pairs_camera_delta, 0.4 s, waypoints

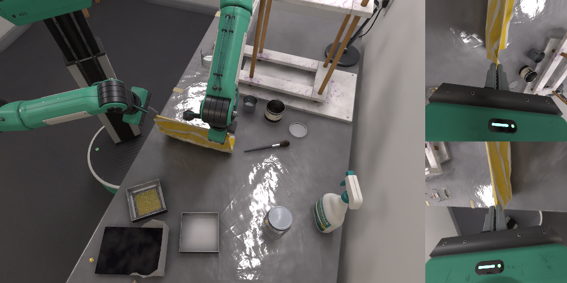R -204 -95 924, 31 13 94, -26 96 -5, 2. L 36 -30 882, 11 23 97, 32 -93 18, 2. Camera 948, -1 -52 -86

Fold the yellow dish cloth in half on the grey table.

R: position x=-21 y=+63 z=-4 rotation rx=-4.6 ry=-1.2 rz=+1.5 grip=+1 | L: position x=-20 y=+62 z=-5 rotation rx=-3.3 ry=-0.3 rz=+0.6 grip=-2
